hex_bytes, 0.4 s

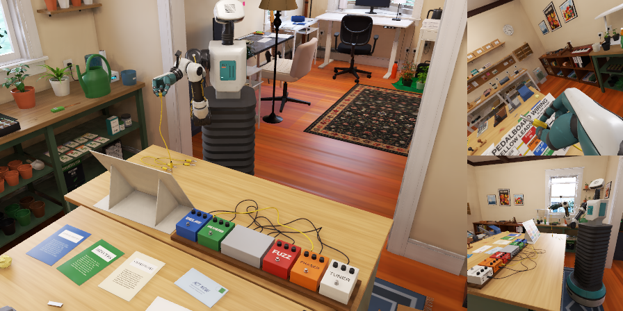R -326 608 1686, 8 42 -90, -100 0 -9, 3, tips 15 33 124, 16 57 126, 7 44 64, -10 42 57, -22 42 52. Base. Camera 1051, 0 48 88, 100 0 0

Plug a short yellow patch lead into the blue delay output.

800800800800800800FFF800800800800800800800800800800800800800800800800800800
